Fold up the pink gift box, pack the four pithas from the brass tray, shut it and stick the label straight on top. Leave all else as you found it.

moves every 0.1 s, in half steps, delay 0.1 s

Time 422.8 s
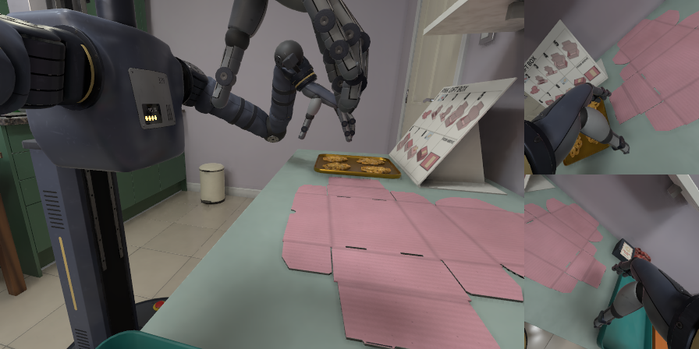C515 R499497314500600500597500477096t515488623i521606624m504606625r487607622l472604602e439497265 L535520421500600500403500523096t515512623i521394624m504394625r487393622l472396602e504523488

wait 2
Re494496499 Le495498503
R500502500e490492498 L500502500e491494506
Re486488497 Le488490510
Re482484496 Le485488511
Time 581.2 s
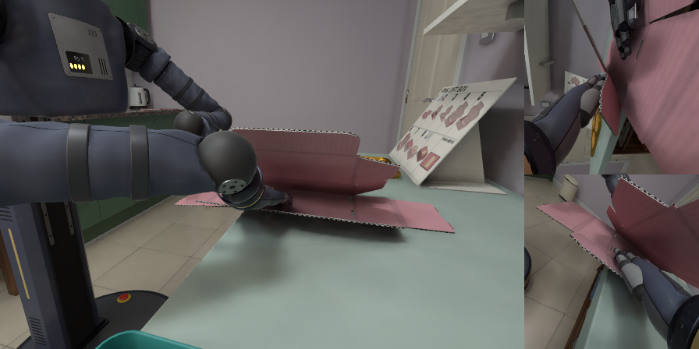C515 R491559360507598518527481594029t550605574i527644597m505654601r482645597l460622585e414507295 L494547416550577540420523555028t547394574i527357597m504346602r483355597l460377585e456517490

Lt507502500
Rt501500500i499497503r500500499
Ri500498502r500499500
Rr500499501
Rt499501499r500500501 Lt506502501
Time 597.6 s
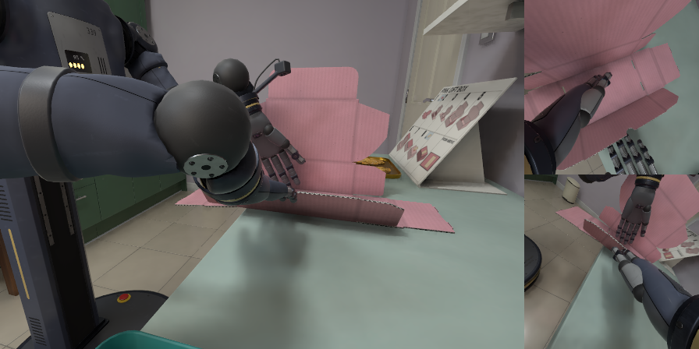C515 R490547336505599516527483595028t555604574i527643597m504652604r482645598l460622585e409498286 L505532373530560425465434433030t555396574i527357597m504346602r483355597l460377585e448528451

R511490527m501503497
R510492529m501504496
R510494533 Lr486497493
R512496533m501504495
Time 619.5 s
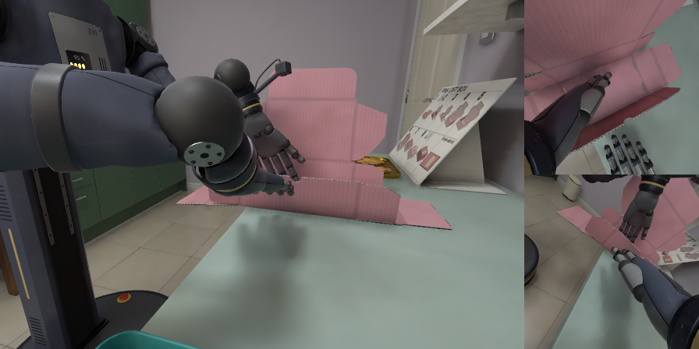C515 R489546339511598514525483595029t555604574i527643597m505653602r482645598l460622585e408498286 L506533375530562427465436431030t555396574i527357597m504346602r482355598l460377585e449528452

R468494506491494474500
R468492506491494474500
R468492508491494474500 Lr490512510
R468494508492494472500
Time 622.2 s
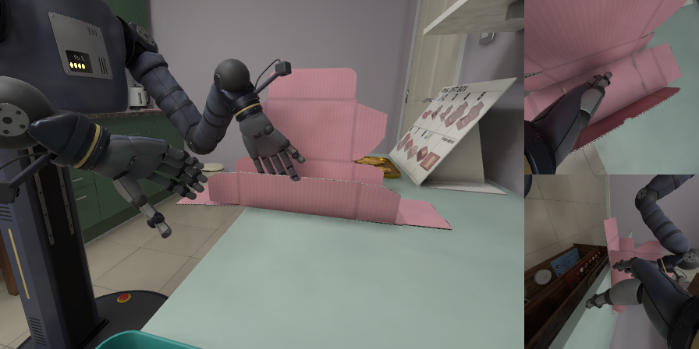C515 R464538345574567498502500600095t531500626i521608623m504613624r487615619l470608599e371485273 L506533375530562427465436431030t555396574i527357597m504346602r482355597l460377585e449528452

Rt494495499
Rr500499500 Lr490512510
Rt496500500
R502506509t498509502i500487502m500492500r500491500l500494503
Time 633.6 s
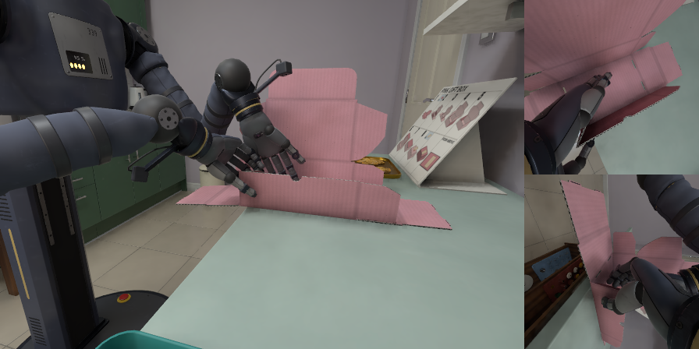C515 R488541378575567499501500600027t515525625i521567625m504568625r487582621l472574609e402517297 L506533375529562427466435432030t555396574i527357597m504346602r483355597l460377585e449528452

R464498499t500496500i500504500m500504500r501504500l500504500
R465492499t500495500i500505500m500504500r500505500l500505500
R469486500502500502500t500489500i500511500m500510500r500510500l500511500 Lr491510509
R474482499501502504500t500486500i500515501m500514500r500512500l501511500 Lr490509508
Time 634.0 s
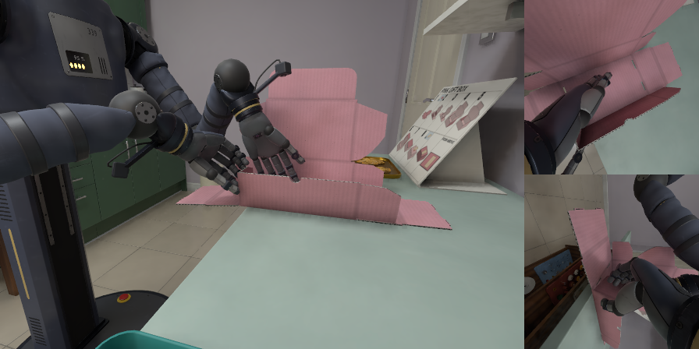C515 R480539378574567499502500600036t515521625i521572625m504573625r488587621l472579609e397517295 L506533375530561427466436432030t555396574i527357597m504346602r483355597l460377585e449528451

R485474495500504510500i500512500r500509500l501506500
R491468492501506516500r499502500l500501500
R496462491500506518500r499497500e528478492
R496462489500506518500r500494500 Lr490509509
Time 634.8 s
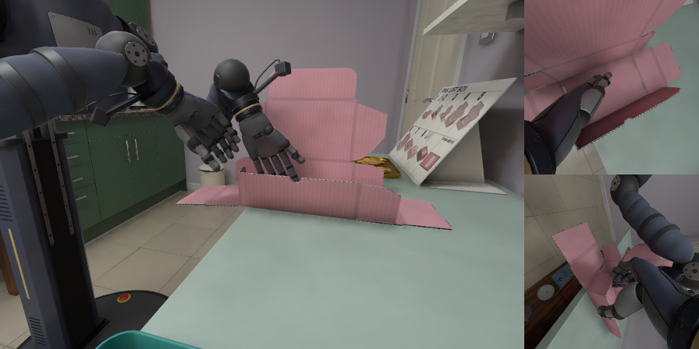C515 R474526375559580494509500600063t515508625i521585625m504586625r487588621l472588609e403512292 L506533375530561427465436432030t555396574i527357597m504346602r483354597l460377585e449528451

R502494498 Lr489511510
hold
Lr489511510
hold
R505502497 L501522494r488511510
R502502490 L499510494
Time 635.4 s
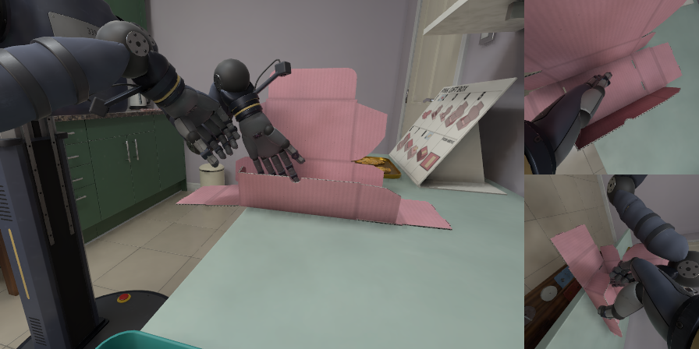C515 R474524375557582494510500600063t515508625i521585625m504586625r488586621l472588609e405510292 L506533375530561427465436432030t555396574i527357597m504346602r483355597l460377585e449528451

R501504484 L495496495486502499500r488511509
R498502481 L477486501486508491500r489512509
R494500480 L459484512487514483500r492509507
R491500482 L445484521490518478500r499500500e471524561
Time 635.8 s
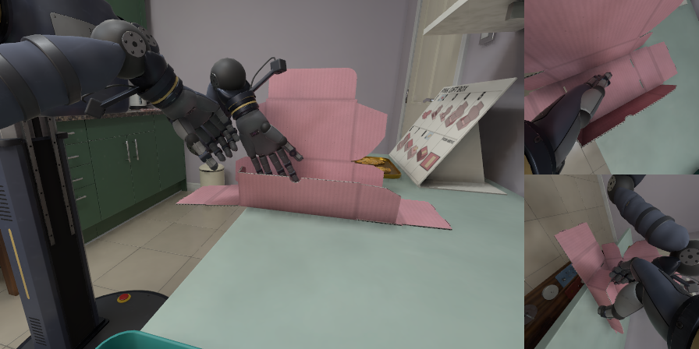C515 R473525371557582494510500600063t515508625i521585625m504586625r488586621l472588609e402509290 L503530375529558424460435436030t555396574i527357597m504346602r472366607l460377585e447529453

R493502484500502500500 L440488524495518474500r506491493
R498502491 L440494522497518475500r508490492
L441498520499520475500r507492493
L445502521497518475500r506496496e465508572
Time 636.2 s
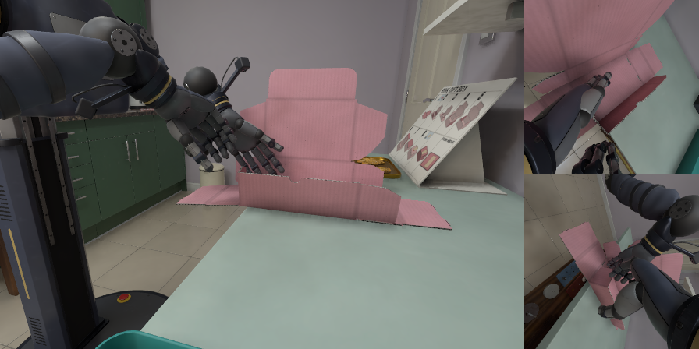C515 R472525368557582494510500599063t515508625i521585625m504586625r488586621l472588609e399508288 L490528380528550418440442444030t555396574i527357597m504346602r477358601l460377585e441534466

R502500500 L446506524495518474500r504498497
R514498501501502504500 L446508524495518474500
R530496502502504511500 L448510524497518475500
R551492502502506519500 L450510522497518475500
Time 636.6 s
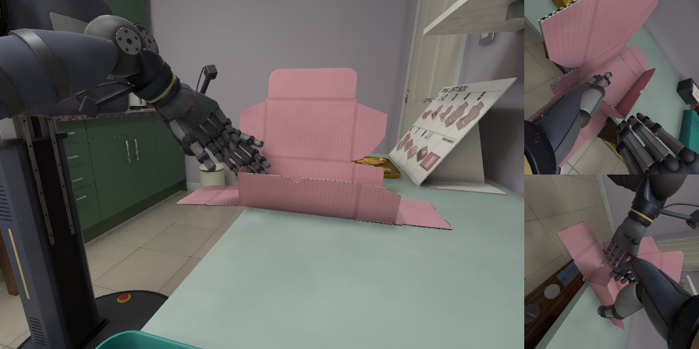C515 R474524368555583494512500599063t515508625i521585625m504586625r488586621l472588609e400508288 L478529385526542413423454455029t555396574i527357597m504346602r482356598l460377585e432536482

R565490503503508523500e570486529 L451510521495518474500e458484575
R571490502503508525500 L450510524493516474500
R571492502503508525500 L447510528493516474500
R571492502503508525500 L445510529491516476500e445470577
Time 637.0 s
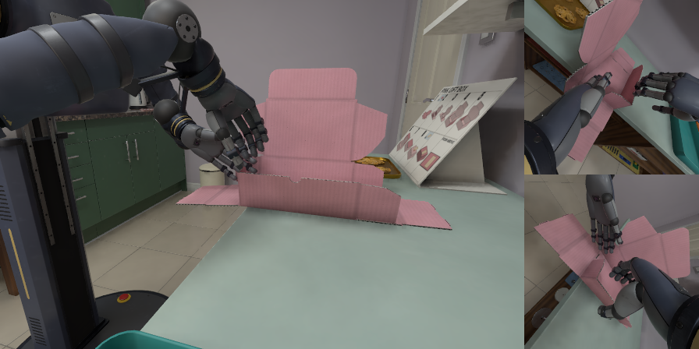C515 R488523369539592493517500599063t515508625i521585625m504586625r488586621l472588609e414506294 L467530390522535409411470467029t555396574i527357597m504346602r482355597l460377585e423533498

R569494502499508524500 L445512529488514477500
R567496502495508524500 L449512528488512479500
R567496504493508525500 L454512525490512482500
R567498504493508525500 L465508521493510484500e444476533
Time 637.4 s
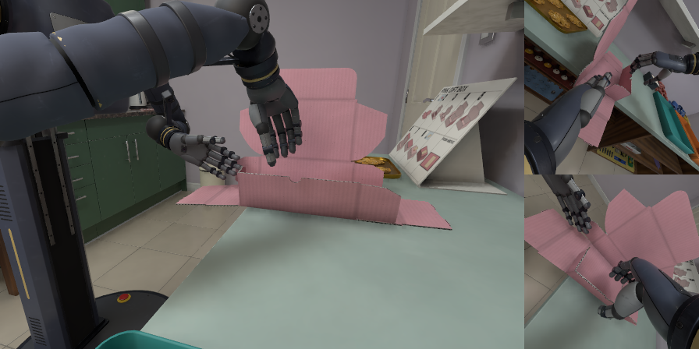C515 R502522369520598490522505597063t515508625i521585625m504586625r488586621l472588609e429501304 L455532397517524404404483478030t555396574i527357597m504346602r482355597l460377585e410526513

R567500504493506523500 L476506516494506489500
R559500502494506521500 L488504508
R551498502494506519500
R540498502495504513500
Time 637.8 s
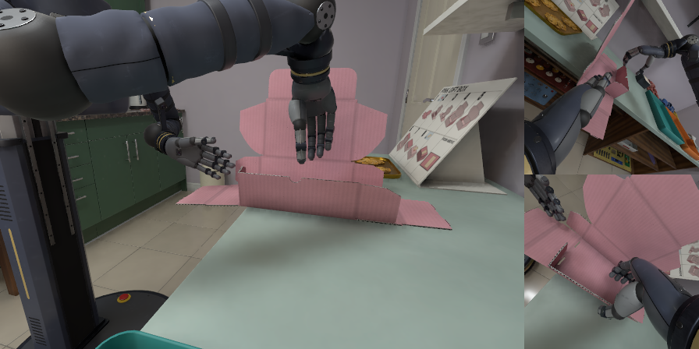C515 R515522369501599485525514596063t515508625i521585625m504586625r488586621l472588609e443492317 L451533399515520403402489483029t555396574i527357597m504346602r482355597l460377585e401522518

R528498502496502507500
R512498500497502504500
hold
hold
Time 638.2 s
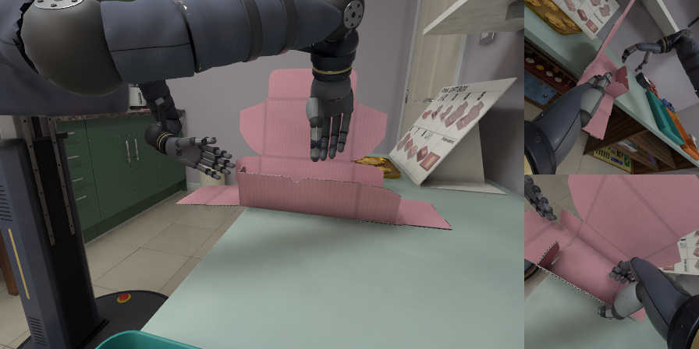C515 R520522370495598483526518595063t515508625i521585625m504586625r488586621l472588609e448486324 L451533399515520403402489483029t555396574i527357597m504346602r482355597l460377585e401522518

hold
hold
L498498502
R498498500 L496498501
hold
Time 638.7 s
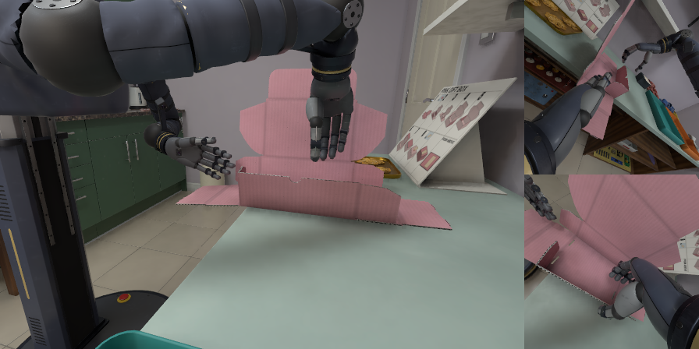C515 R520521370495598483526518595063t515508625i521585625m504586625r488586621l472588609e448486324 L451533399515520403402489483029t555396574i527357597m504346602r482355597l460377585e401522518

hold
R498500500
hold
Lt503502501i500501501
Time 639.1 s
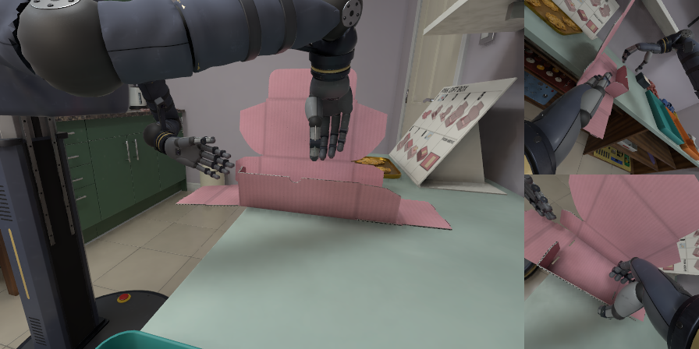C515 R519521370495598483526517595063t515508625i521585625m504586625r488586621l472588609e448486324 L450533399515520403402489483029t555396574i527357597m504346602r482355597l460377585e401522519

Lt518517510i498508509m500505505r500501502
Lt522545528i496521519m500518514r502510510l502503503
Lt503573543i495529522m500533520r503518515l505505507
Lt462589541i496529518m500535517r505532520l509512512
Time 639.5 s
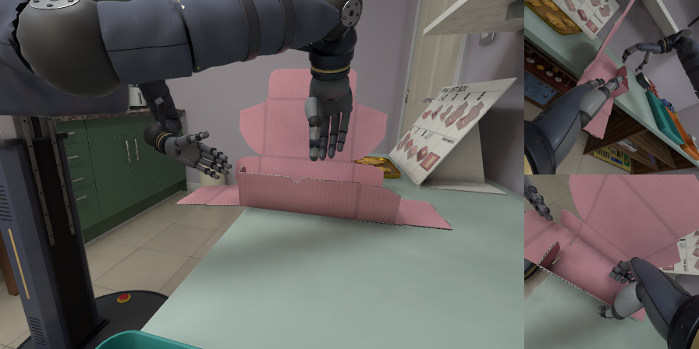C515 R519521370495598483526517595063t515508625i521585625m504586625r488586621l472588609e448486324 L450533399515520403402489483044t575423592i524370610m504358612r483361603l461379587e401522519

Lt441576523m500529509l509513512
Lt452545506r502518508l506509508
Lt476521497r501508503
Lt491508497l502505503
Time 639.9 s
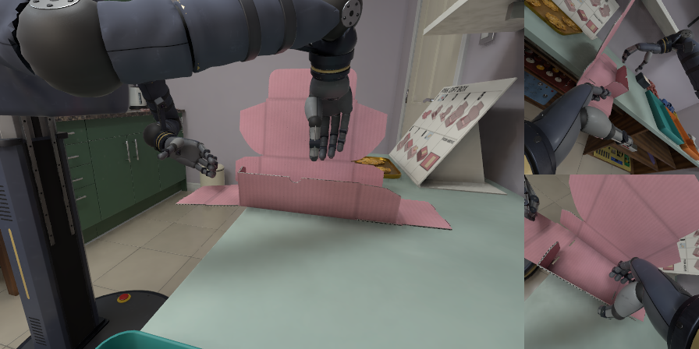C515 R519521370495598483526517595063t515508625i521585625m504586625r488586621l472588609e448486324 L450533399515520403402489483096t521507625i521393624m504393625r487390620l470391599e401522519

Lr500502501
Lt498501500
hold
hold
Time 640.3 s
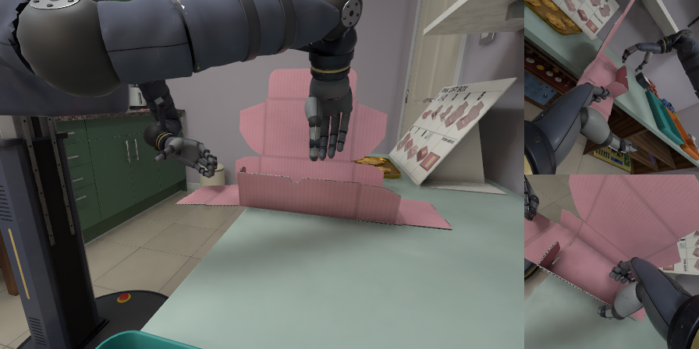C515 R519521370495598483526517595063t515508625i521585625m504586625r488586621l472588609e448486324 L450533399515520403402489483096t515513623i521394624m504393625r488393622l473399604e401522519

hold
hold
R500508500t500496499i500504500m500504500r500504500l500504499 L504502511504500499500t500498500i500505501m500503500r500502500l499503502
R498520498t500488499i500512500m500512500r500512500l500511496 L508504522509500496500t500490501i500515501m500511500r500511500l499510505
R497534493t500481498i500517500m500520500r500518500l500516493 L513506535513498495500t500484501i500515501m500512500r500512500l500511505
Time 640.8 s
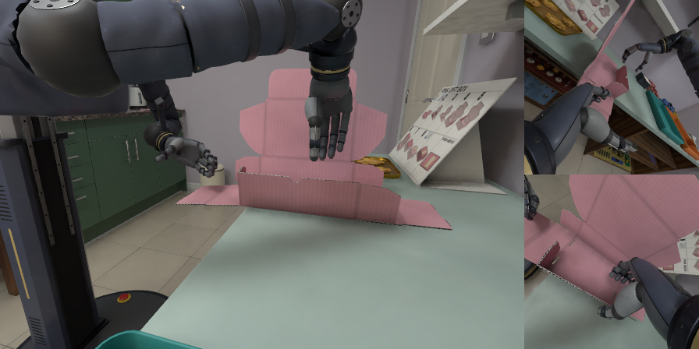C515 R519522370495598483526517595064t515507625i521586625m504586625r488587621l472589609e448487324 L451533400515521403402490482096t515511623i521395624m504394625r488394622l473400604e401522519

R498542491l500511495 L517508546516496493500t499485501i500512500m499512500r500511500l500510503
R499544496t500491499i500506499l500507496 L519510549516496491500t499487500i500512500m499512500r500511500l500511501
R500544500i500503499r500504500 L521510547516494493500t500487500i500512500m500512500r500511500l500512500
R500546500 L528510543509490496500t500487500i500512500m500512500r500511500l500511500
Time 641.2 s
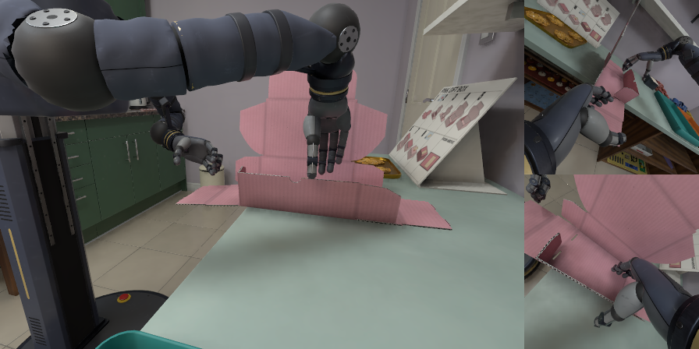C515 R519530368495598483526517595096t515489623i521603625m504606626r488604621l472603603e446490323 L454535409518530407402497480068t515494624i521413625m504409625r488408622l472414609e403514526

R500544498 L533510537502486498500t500489500i500510500m500512500r500512500l500505500
R498542500l499502499 L535508538500484500500t500492500i500505500m500511500r500511500l500504500
R498536502 L537504538500484500500t500498500i500504500m500505500r500505500l500502500e485492505
R498526502 L535506536502486500500t500502500i501500500m500501500r500504500e474500499
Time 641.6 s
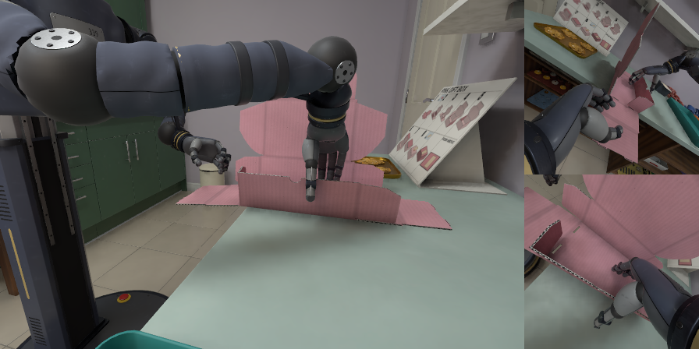C515 R519540368495598483526518595096t515488623i521604625m504606625r487607622l473603603e445494324 L461537418527534410404500471040t515480624i521427625m504425625r488423622l472424609e402510529

R500518500 L536506534500484500500t501494499i500505500m500501500e471508494
R500516498 L541504529500484500500t500498500i500501500m500502500e476516489
R500516498 L545502521500486500500t501492498i500504499e483524482
R498520498 L548502514500486500500t500501500i500498500e487532475
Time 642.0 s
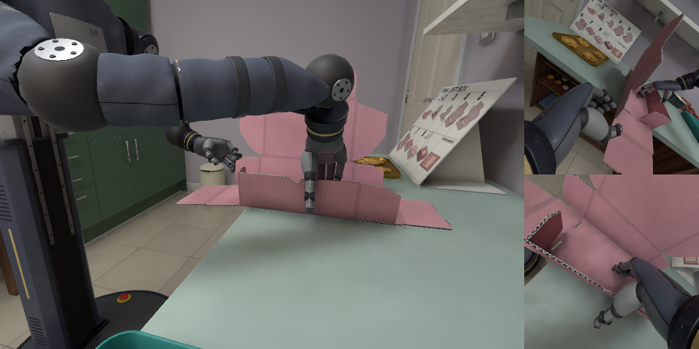C515 R519544369495599483526517595096t515488623i521604625m504606625r487607622l472605602e445496325 L470538426537534414408500460034t515477624i521430625m504427625r488427622l472426609e397511529

R498524498 L551502509500484500500e494538468
R499526496 L549502500500486500500
R499526496 L542502492500488500500
Rm499503501 L533502490502490500500
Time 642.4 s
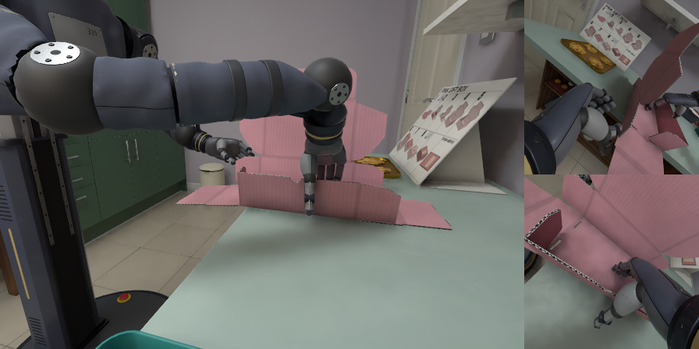C515 R519545369497599486526515595096t515488623i521604625m505604624r487607622l472605602e444497325 L481539428546534418413500451034t515477624i521428625m504428625r488427622l472426609e396518523

Rm499504501 L522504492
L513502495500498500500
R499524496m498505502
hold
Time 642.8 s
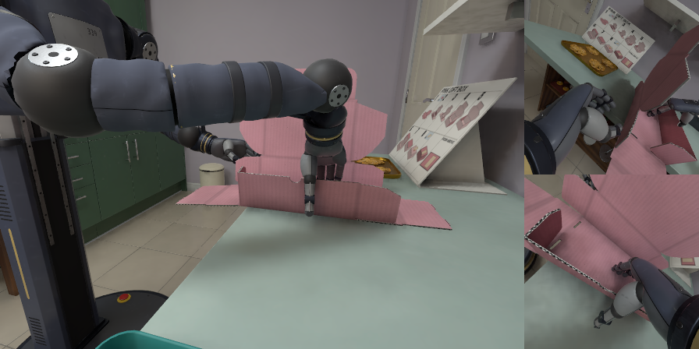C515 R519545369498599487526514596096t515488623i521604625m505604624r487607622l472605602e444497325 L486539426550534420415500447035t515478624i521428625m504428625r488427622l472426609e399522519

Rm498506502
hold
Rm498507501
L506504501
Rm497507500 L508504502
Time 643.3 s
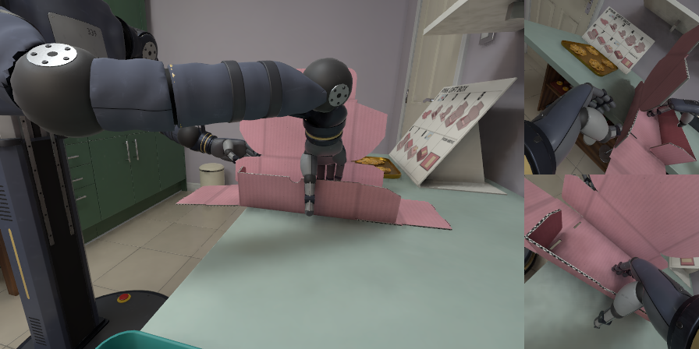C515 R519545369498599487526513596096t515488623i521604625m505604626r487607622l472605602e444497325 L486539426550534420415500447035t515478624i521428625m504428625r488427622l472426609e399522518

Rm497508500 L508504502
hold
hold
Rm497509499 L504502493500498502500
L501502486
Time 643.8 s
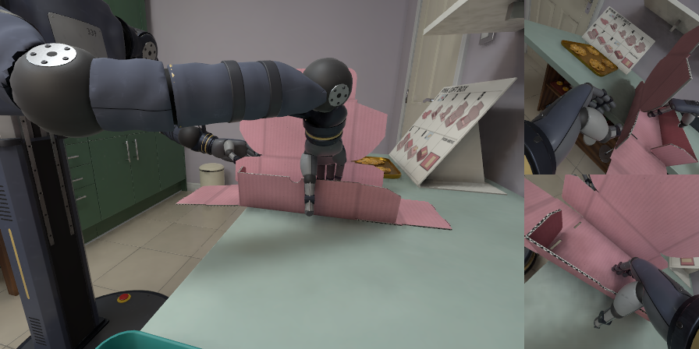C515 R519545369498599487526513596096t515488623i521604625m505605626r487607622l472605602e444497325 L486539427550534420415500447035t515478624i521428625m504428625r488427622l472426609e399522519

L500500480500496500500
Rm496509499 L499498473500494500500
Rm496509499 L500498469500494500500
L502500470500492500500e500528461
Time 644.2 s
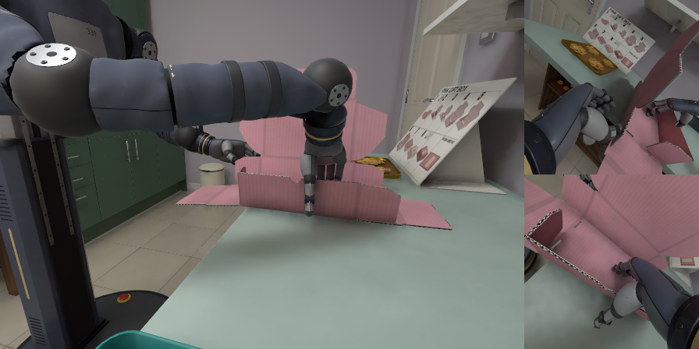C515 R519545369498599487526513596096t515488623i521604625m504605625r487607622l472605602e444497325 L485539422552534422417500444035t515478624i521428625m504428625r488427622l472426609e398527513

Rm496509499 L504502472500490502500
Rm496509500 L504502472500488502500
Rm496510500 L508504471500486500500
L512504472500484500500t500501501
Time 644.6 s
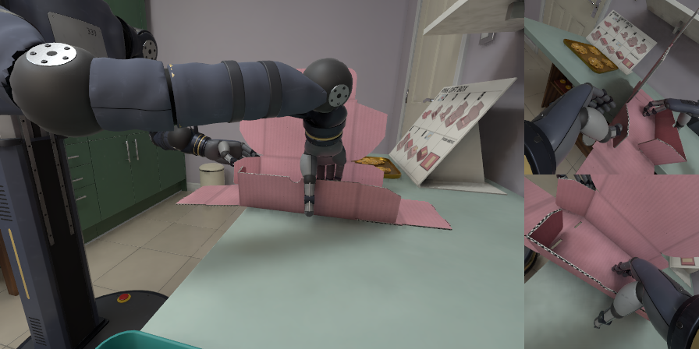C515 R519545369498599487526513596096t515488623i521604625m504606625r487607622l472605602e444497325 L485538416558534426421500438035t515478624i521428625m504428625r488427622l472426609e397533504

L517504475500482500500
L523504478500484500500
L526504481502484502500
L530504484500484502500e516518450
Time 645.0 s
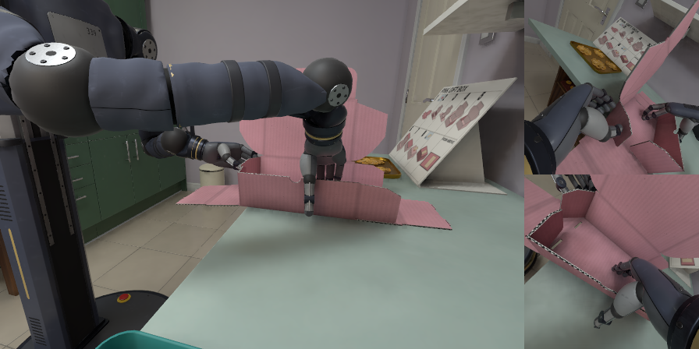C515 R519545368498599487526513596096t515488623i521604625m504606626r487607622l472605602e444497325 L488539411567534434429500429036t515479625i521428625m504428625r488427622l472426609e396540490

Rm497511499 L531504486500486500500
L533504488500490500500t500499499
L532502492500492502500i500501500
Rm497511498 L532502494500494502500
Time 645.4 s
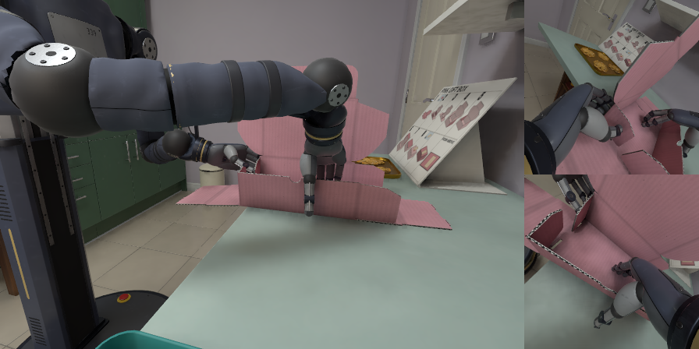C515 R519545368498599487526513596096t515488623i521604625m504606626r487607622l472605602e444497325 L493539408573534441437500422037t515479625i521427625m504428625r488427622l472426609e399543480

L530504494500496500500
L527504495t501499500
L523502497500498502500
L517502497
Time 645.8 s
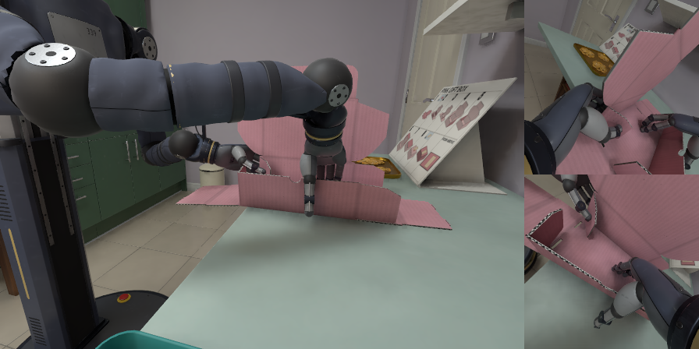C515 R519545368498599487526513596096t515488623i521604625m504606625r487607622l472605602e444497325 L499539407575534443440500420036t514479624i521428625m504428625r488427622l472426609e402544476

Rm496511499
hold
Lt501498500
hold
hold
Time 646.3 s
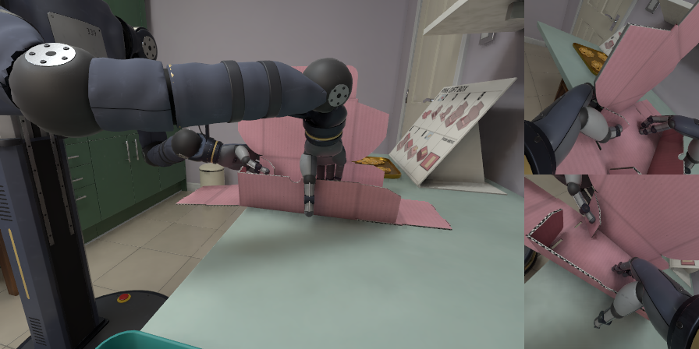C515 R519545368498599487526513596096t515488623i521604625m504606625r487607622l472605602e444497325 L500538406575534444440500420036t515479624i521428625m504428625r488427622l472426609e403544475

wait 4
Lt501499501i501501500
hold
hold
Rm496511500 Lt501499500
hold
hold
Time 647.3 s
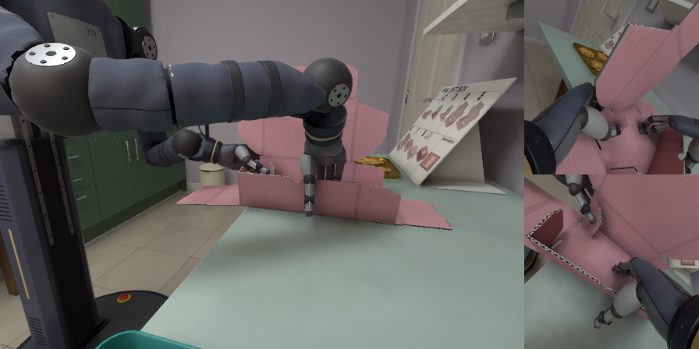C515 R519545368498599487526513596096t515488623i521604625m504606625r487607622l472605602e444497325 L500539407575534444440500420035t515478625i522428626m504428625r488427622l472426609e403544475

Lt500500499i499501499
hold
Rm496512498
Li500501500
hold
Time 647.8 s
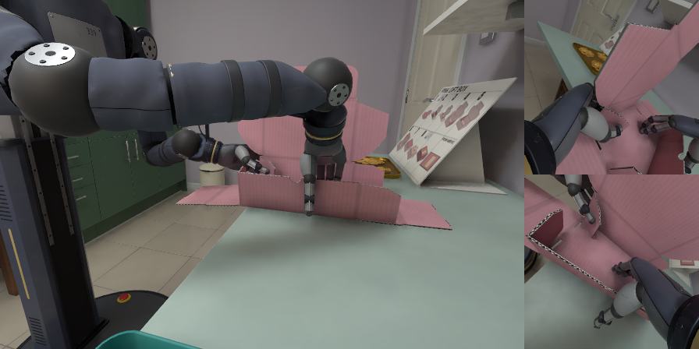C515 R519545368498599487526513596096t515488623i521604625m504606626r487607622l472605602e444497325 L500539406575534444440500420036t515479624i521428625m504428625r488427622l472426609e403544475

hold
Rm496512497
hold
Lt500498500i500502500
hold
Li500502501
hold
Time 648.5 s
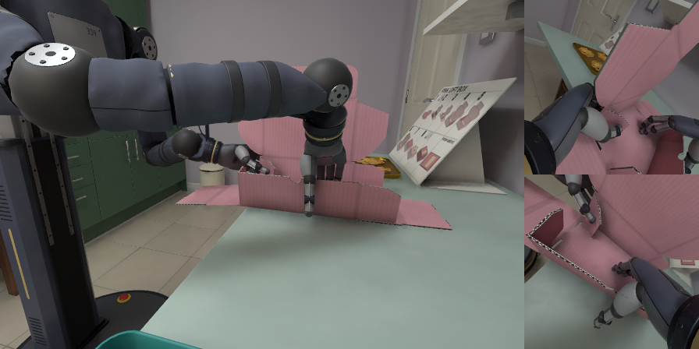C515 R519545368498599487526513596096t515488623i521604625m504607625r487607622l472605602e444497325 L500539406575534444440500420036t515479624i521428625m504428625r488427622l472426609e403544475

Rm496511499
hold
Li500502499
hold
Rm496511499 L506504499500500500500
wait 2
Li500501500
